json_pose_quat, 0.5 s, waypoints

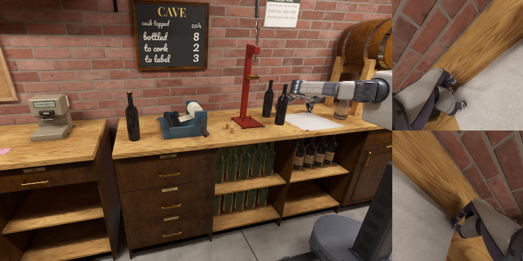R 754 -137 915, 0 -23 -97, 100 2 0, 0, tips 15 40 124, 16 54 125, 7 45 63, -10 43 56, -22 42 51. L 743 166 916, -1 12 -99, -100 -1 1, 25, tips 15 -19 125, 15 -75 125, 7 -43 74, -10 -40 66, -22 -39 60. Base. Camera -735 1271 1480, 89 -23 -39, -24 -97 1
{"right": {"position": [0.754, -0.137, 0.915], "rotation": [0.083, 0.695, 0.709, -0.083], "gripper": 0.000, "thumb": [0.015, 0.040, 0.124], "index": [0.016, 0.054, 0.125], "middle": [0.007, 0.045, 0.063], "ring": [-0.010, 0.043, 0.056], "little": [-0.022, 0.042, 0.051]}, "left": {"position": [0.743, 0.166, 0.916], "rotation": [0.040, -0.710, 0.702, 0.044], "gripper": 0.025, "thumb": [0.015, -0.019, 0.125], "index": [0.015, -0.075, 0.125], "middle": [0.007, -0.043, 0.074], "ring": [-0.010, -0.040, 0.066], "little": [-0.022, -0.039, 0.060]}, "base": [0.000, 0.000, 0.000]}

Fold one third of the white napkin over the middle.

{"right": {"position": [0.754, -0.137, 0.913], "rotation": [0.083, 0.695, 0.710, -0.084], "thumb": [0.016, 0.049, 0.121], "index": [0.018, 0.046, 0.122], "ring": [-0.010, 0.044, 0.056], "little": [-0.021, 0.042, 0.051]}, "left": {"position": [0.744, 0.167, 0.910], "thumb": [0.015, -0.019, 0.124], "little": [-0.021, -0.039, 0.060]}}
